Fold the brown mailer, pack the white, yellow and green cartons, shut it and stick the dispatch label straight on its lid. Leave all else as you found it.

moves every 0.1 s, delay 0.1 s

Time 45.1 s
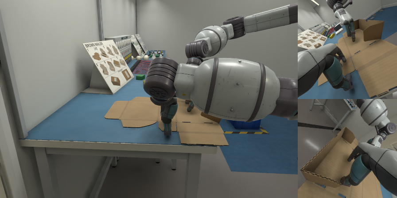C519 R545577458476597502491500400046t521512653i521602655m509554593e628497568 L516580412501599512491512401032t523478636i524405639m508446593e615533352

R500514501 L499507504
L499506505t501501501
L499506506
Ri502504500 L499506506t501501502
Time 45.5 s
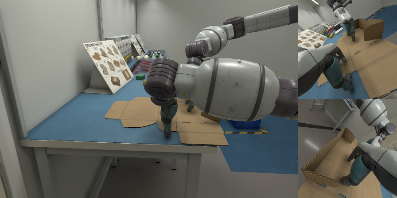C519 R545577458476597501491499400045t521513653i521603655m509554593e628498568 L516580413500599511491511401032t523478636i524405639m508446593e615533353

L499506505
hold
Rt503502500 L499503502
L499500501
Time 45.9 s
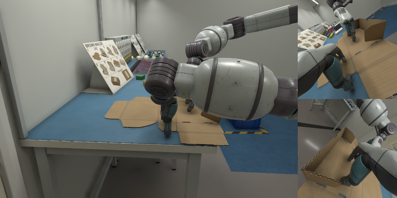C519 R545577458475597502491499400045t521513653i521603655m509554593e628498568 L516580414500599511491511401033t523479637i524405639m508446593e615533353

L499496502
Ri501504500 L498492502501500499500
R500514500 L498488503
L499487505
